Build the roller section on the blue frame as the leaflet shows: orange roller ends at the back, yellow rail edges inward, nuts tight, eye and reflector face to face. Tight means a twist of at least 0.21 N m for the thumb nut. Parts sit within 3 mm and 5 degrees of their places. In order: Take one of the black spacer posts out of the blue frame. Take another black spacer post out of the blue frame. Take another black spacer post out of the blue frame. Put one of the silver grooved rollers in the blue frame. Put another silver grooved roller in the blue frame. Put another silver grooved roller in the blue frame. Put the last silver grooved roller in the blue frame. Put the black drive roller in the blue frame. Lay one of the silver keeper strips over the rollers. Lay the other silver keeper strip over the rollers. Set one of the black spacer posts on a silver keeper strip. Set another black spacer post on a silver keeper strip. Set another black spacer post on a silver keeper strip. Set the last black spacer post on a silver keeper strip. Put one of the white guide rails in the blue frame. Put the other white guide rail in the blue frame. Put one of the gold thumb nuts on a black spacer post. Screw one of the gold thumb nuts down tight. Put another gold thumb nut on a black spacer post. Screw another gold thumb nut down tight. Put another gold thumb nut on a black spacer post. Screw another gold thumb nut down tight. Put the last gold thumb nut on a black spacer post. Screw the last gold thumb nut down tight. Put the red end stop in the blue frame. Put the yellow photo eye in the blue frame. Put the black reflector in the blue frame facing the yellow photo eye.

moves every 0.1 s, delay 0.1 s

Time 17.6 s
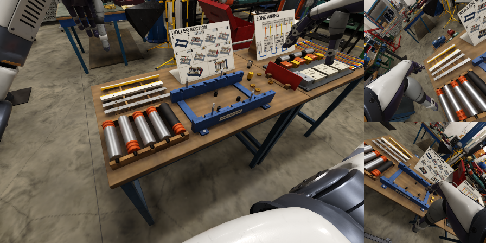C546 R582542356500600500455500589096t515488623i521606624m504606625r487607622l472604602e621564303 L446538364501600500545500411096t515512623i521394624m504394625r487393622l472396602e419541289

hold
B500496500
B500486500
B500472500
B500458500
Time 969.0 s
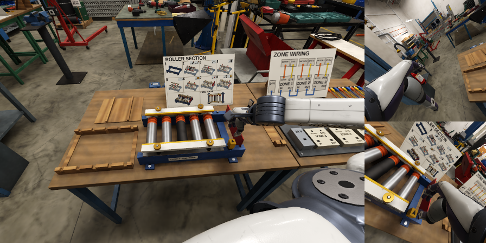C546 R552618353500600500492500600032t515524624i524572625m506571625r490540566l478539559e626546292 L367542273482591538541542419096t515512623i521394624m504394625r487393622l472396602e374554166

R501494503t500498500i500500501m500501500
hold
R500500500i500499500
hold
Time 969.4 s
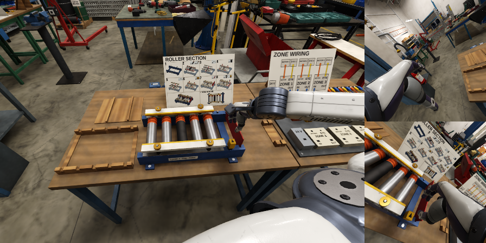C546 R552614355500600500492500600034t515522624i524572626m506572625r490540567l478539559e626546292 L367542273482591538541542419096t515512623i521394624m504394625r487393622l472396602e374554166

hold
B499496500
B494485500
B488470500
B483458500
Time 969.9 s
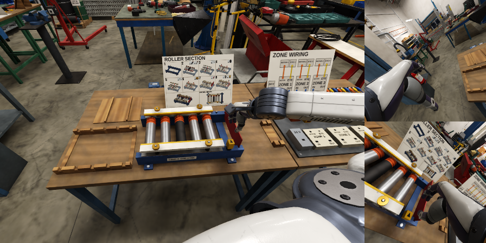C546 R553614355500600500492500600034t515522624i524571625m506572625r490540567l478539559e627546292 L367543273483591538541542419096t515512623i521394624m504394625r487393622l472396602e374554166

B480452499
B481453499
R500500500 B485462500
B490476500
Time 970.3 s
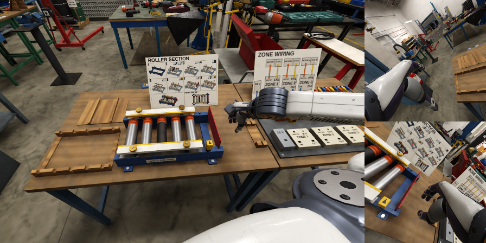C546 R551615355499600500492500600034t515522624i524571625m506572625r490540567l478539559e622546292 L367541273481591538541542419096t515512623i521394624m504394625r487393622l472396602e369554166

B497491502
B501500513
B501503530
B500501547
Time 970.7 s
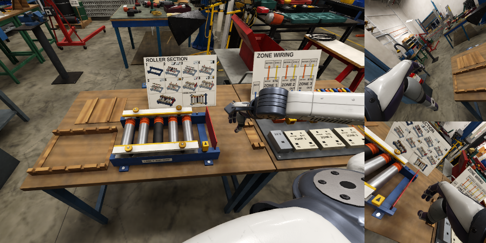C547 R552614355499600500492500600034t515522624i524571625m506572625r490540567l478539559e627546291 L367542273482591538541542419096t515512623i521394624m504394625r487393622l472396602e374554168

B500500559
B499499564
B499499560
B500499551
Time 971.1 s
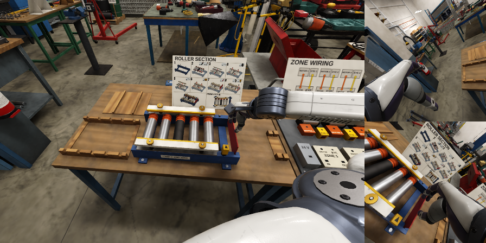C546 R552614355500600500492500600034t515522624i524571625m506572625r490540567l478539559e626546292 L367542273482591538541542419096t515512623i521394624m504394625r487393622l472396602e374554166

B500500535
B500501516
hold
hold
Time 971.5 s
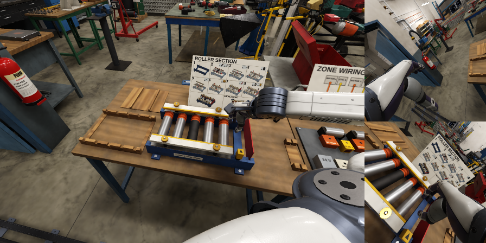C546 R552614355500600500492500600034t515522624i524571625m506572625r490540567l478539559e627546293 L367542273482591538541542419096t515512623i521394624m504394625r487393622l472396602e374554166

hold
hold
hold
hold
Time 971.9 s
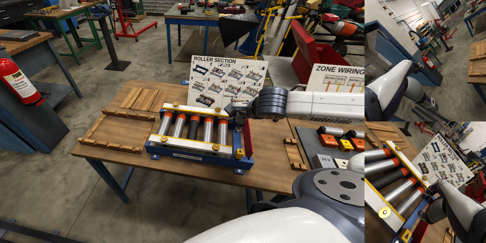C547 R552614355500600500492500600034t515522624i524571625m506572625r490540567l478539559e626546292 L367542273482591538541542419096t515512623i521394624m504394625r487393622l472396602e374554166

hold
hold
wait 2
R503500503500502500500
R507500506500504500500
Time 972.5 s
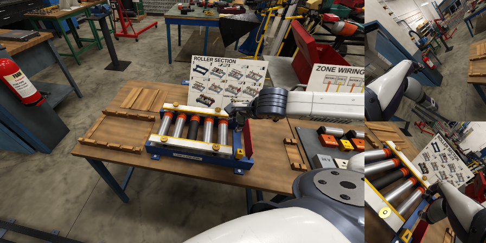C547 R552614355500600500492500600034t515522624i524571625m506572625r490540567l478539559e626546292 L367542273482591538541542419096t515512623i521394624m504394625r487393622l472396602e374554166

R512501509500507500500
R517502512500510500500t500501500m500499500
R522503515500513500500t500505499i500498499m500497499r500500498l501500499
R527502518500515500500t500500501i500501500m500499500r500500499l501500500
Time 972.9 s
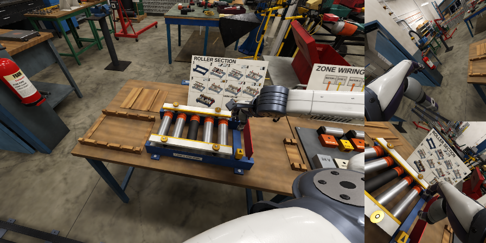C546 R556615358500600500501500600034t515522624i524571625m506572625r490540567l478539559e626546292 L367542273482591538541542419096t515512623i521394624m504394625r487393622l472396602e374554166

R530502521500517500500t500499500i500500501
R532502523500519500500t500499501i500502501r500500501
R533502524500520500500i500499500
R534502524500520499500
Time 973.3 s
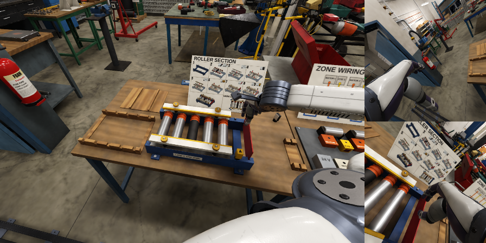C546 R568616366499600500523500597033t515523624i524572626m506571625r490540566l479539559e626546292 L367542273482591538541542419096t515512623i521394624m504394625r487393622l472396602e374554167

R535502523500519499500
R535503522500519500500
R536503522500519500500
R536503523500520499500
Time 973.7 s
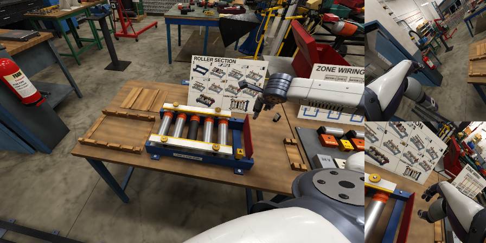C547 R580616374500600500546500589032t515524625i524571625m506571625r490540566l479539559e625547294 L367542273482591538541542419096t515512623i521394624m504394625r487393622l472396602e374554166

R536505525500519499500
R536508525500519500500i500499500m500499500
R537510524500519500500
R538511522501520499500
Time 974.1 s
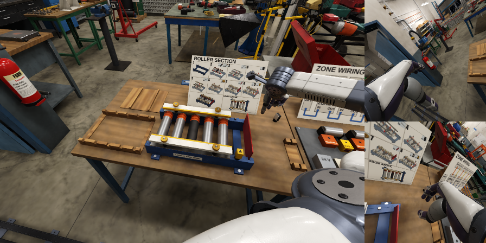C546 R596618385499600499570501572032t515524625i524570625m506571625r490540566l479539559e624550299 L367542273482591538541542419096t515512623i521394624m504394625r487393622l472396602e374554166

R539512523501520499500
R540513523500520499500i500499500
R542515525500519500500
R541517525500519500500t500501499
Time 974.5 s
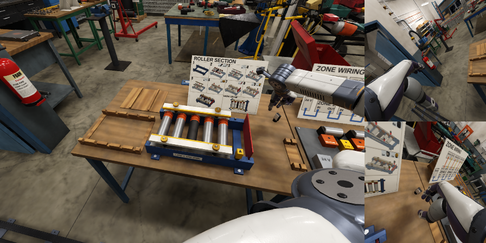C546 R612623394499600500587501550031t515524625i524570625m506570625r490540566l479539559e620556306 L367542273482591538541542419096t515512623i521394624m504394625r487393622l472396602e374554167

R541520526501519499500
R539522525501518499500e473521530
R532526518501513499500
R522528511500507499500
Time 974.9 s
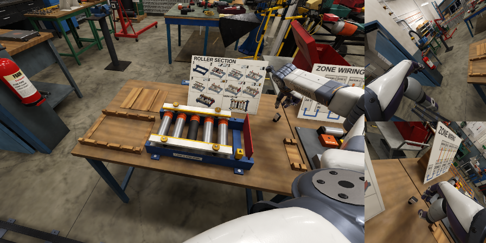C546 R628631404499600500597501526029t515525624i524569625m506570625r490540566l479539559e611564316 L367542273482591538541542419096t515512623i521394624m504394625r487393622l472396602e374554166

R512529506
R505525505
R502518503501500499500
R501511502
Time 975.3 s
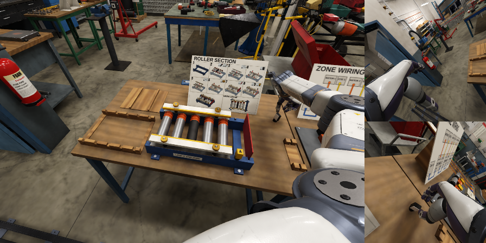C546 R634642407499600499598501520029t515525624i524569625m506570625r490540566l479539559e604571322 L367542273482591538541542419096t515512623i521394624m504394625r487393622l472396602e374554166

R501505501
hold
hold
hold
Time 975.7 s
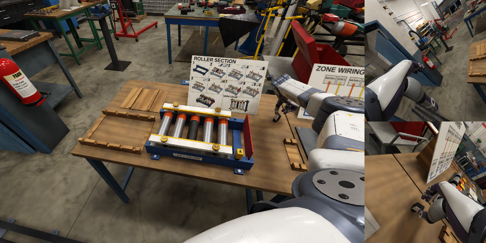C546 R634645408500600500598500520029t515525624i524569625m506570625r490540566l479539559e603572323 L367542273482591538541542419096t515512623i521394624m504394625r487393622l472396602e374554166

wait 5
R499502499t500501500i500499500m500499500
R499505499t500506499i500497499m500497499r500500498l500500499
R499507499t500502500i500499500m500499500r500500499l500499500
R500509500t500507499i500497499m500496499r500500497l500500498
R500510500t500499500i500501500m501500500r500500501l500500501
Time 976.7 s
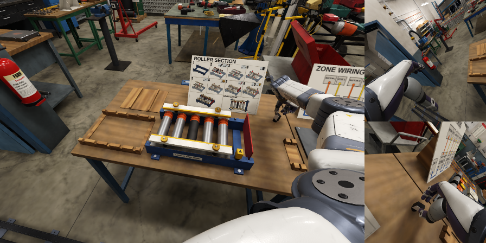C546 R634646408500600500598500520024t515528623i524567625m506568625r490540565l479539559e602573323 L367542273482591538541542419096t515512623i521394624m504394625r487393622l472396602e374554166

R499510500t500497501i500501501
R499508500i500502501m500502501
R500507500t500498501
R500505501t500499500
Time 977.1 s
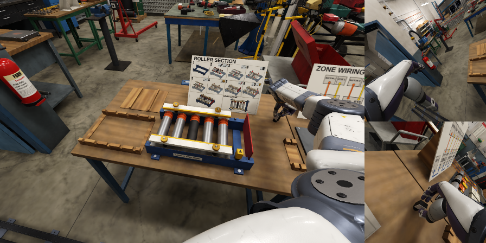C547 R634650408500600500598500520026t515526624i524568626m507568625r490540566l479539560e601575323 L367542273482591538541542419096t515512623i521394624m504394625r487393622l472396602e374554166

R499503501
hold
R500501500
hold
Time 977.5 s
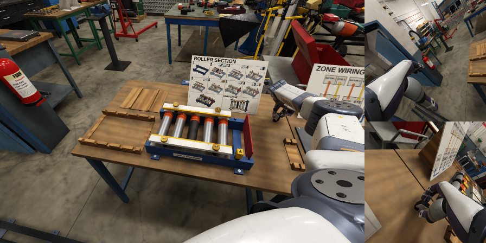C547 R634652408500600500598500520027t515526624i524568625m506568625r490540566l479539560e600576324 L367542273482591538541542419096t515512623i521394624m504394625r487393622l472396602e374554166

hold
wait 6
Rt500504500i500495500m500495500
hold
Rt500504500i500495500m500495500
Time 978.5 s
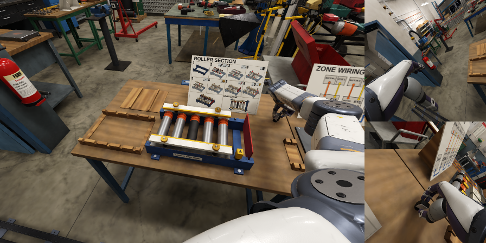C546 R634652408500600500598500520026t515526624i524567626m506568625r490540566l479539560e600576324 L367542273482591538541542419096t515512623i521394624m504394625r487393622l472396602e374554166

Rt500504500i500494500m500495500
Ri500495500m500495500
Rt500503500i500494500m500495500
Rt500504500i500494500m500494500
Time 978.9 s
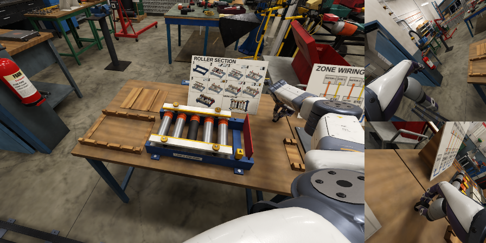C546 R634652408500600500598500520013t515531624i524559626m506560626r490540566l479539560e600576324 L367542273482591538541542419096t515512623i521394624m504394625r487393622l472396602e374554166

Rt500499500i500496500m500494500
Rt500505499i499498499m500498499r500500499
Rt501511497i499496498m500497497r500500497l500500498
R500500500t501517494i499495497m500496496
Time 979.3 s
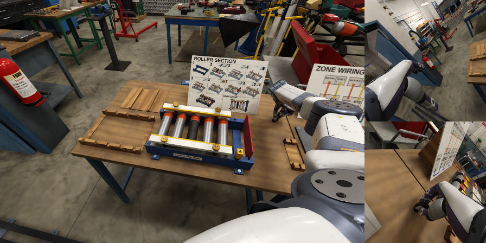C546 R634652408500600500598500520011t515531625i524557626m506557626r490540566l479539560e600576324 L367542273482591538541542419096t515512623i521394624m504394625r487393622l472396602e374554166

Rt501515495r500500497l501500497
Rt501515495i498492497m499493497r500500497l501501497
Rt501513496m499492497r500500497
Rr500500497l500500498
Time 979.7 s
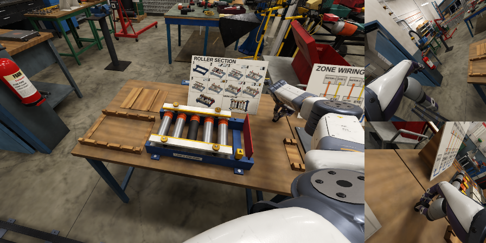C546 R634652408500600500598500520009t515534624i524557625m506558625r490540562l479540556e600576324 L367542273482591538541542419096t515512623i521394624m504394625r487393622l472396602e374554166

Rr500500497l500500498
hold
Rt501514496r500501497l500501498
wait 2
Rr500501499l500501498
